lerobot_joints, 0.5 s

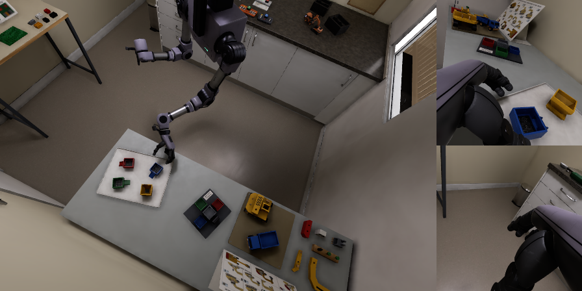R joints -3 2 114 -39 -115 104, 333 -393 95, 15 -8 -99, -45 -90 0, 96, tips 15 -12 123, 26 105 124, 5 106 125, -16 106 122, -40 102 103. L joints 13 -6 71 -68 -69 152, 566 362 77, 74 33 -58, 41 -91 1, 78, tips 15 0 125, 25 -93 125, 5 -94 125, -11 -40 67, -27 -38 60. Torso joints 610. Base. Camera 689 832 1252, -35 -28 -90, -81 57 14
{"right_j1.pos": -3.4, "right_j2.pos": 1.6, "right_j3.pos": 113.6, "right_j4.pos": -39.5, "right_j5.pos": -114.5, "right_j6.pos": 104.2, "right_grip.pos": 100, "right_thumb_x.pos": 15.0, "right_thumb_y.pos": -12.1, "right_thumb_z.pos": 123.1, "right_index_x.pos": 25.9, "right_index_y.pos": 105.4, "right_index_z.pos": 124.4, "right_middle_x.pos": 5.0, "right_middle_y.pos": 106.3, "right_middle_z.pos": 125.3, "right_ring_x.pos": -16.1, "right_ring_y.pos": 106.2, "right_ring_z.pos": 121.7, "right_little_x.pos": -39.7, "right_little_y.pos": 102.0, "right_little_z.pos": 103.2, "left_j1.pos": 12.7, "left_j2.pos": -6.4, "left_j3.pos": 71.4, "left_j4.pos": -68.4, "left_j5.pos": -68.6, "left_j6.pos": 152.0, "left_grip.pos": 81, "left_thumb_x.pos": 15.1, "left_thumb_y.pos": 0.0, "left_thumb_z.pos": 124.7, "left_index_x.pos": 24.7, "left_index_y.pos": -92.7, "left_index_z.pos": 125.3, "left_middle_x.pos": 5.0, "left_middle_y.pos": -93.6, "left_middle_z.pos": 125.3, "left_ring_x.pos": -11.3, "left_ring_y.pos": -39.9, "left_ring_z.pos": 66.6, "left_little_x.pos": -27.1, "left_little_y.pos": -37.8, "left_little_z.pos": 59.8, "t1.pos": 610.2, "forward.pos": 0.0, "left.pos": 0.0, "turn_left.pos": 0.0}

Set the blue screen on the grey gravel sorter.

{"right_j1.pos": -3.2, "right_j2.pos": 1.7, "right_j3.pos": 114.1, "right_j4.pos": -39.7, "right_j5.pos": -115.2, "right_j6.pos": 103.7, "right_grip.pos": 100, "right_thumb_x.pos": 15.0, "right_thumb_y.pos": -12.0, "right_thumb_z.pos": 123.1, "right_index_x.pos": 25.9, "right_index_y.pos": 105.4, "right_index_z.pos": 124.4, "right_middle_x.pos": 5.0, "right_middle_y.pos": 106.3, "right_middle_z.pos": 125.3, "right_ring_x.pos": -16.1, "right_ring_y.pos": 106.2, "right_ring_z.pos": 121.8, "right_little_x.pos": -39.7, "right_little_y.pos": 102.0, "right_little_z.pos": 103.2, "left_j1.pos": 12.8, "left_j2.pos": -6.5, "left_j3.pos": 72.0, "left_j4.pos": -68.3, "left_j5.pos": -68.9, "left_j6.pos": 151.3, "left_grip.pos": 81, "left_thumb_x.pos": 15.2, "left_thumb_y.pos": 0.1, "left_thumb_z.pos": 124.3, "left_index_x.pos": 24.7, "left_index_y.pos": -92.8, "left_index_z.pos": 125.2, "left_middle_x.pos": 5.0, "left_middle_y.pos": -93.9, "left_middle_z.pos": 125.3, "left_ring_x.pos": -11.3, "left_ring_y.pos": -39.9, "left_ring_z.pos": 66.8, "left_little_x.pos": -27.1, "left_little_y.pos": -37.8, "left_little_z.pos": 59.9, "t1.pos": 601.9, "forward.pos": 0.0, "left.pos": 0.1, "turn_left.pos": 0.0}
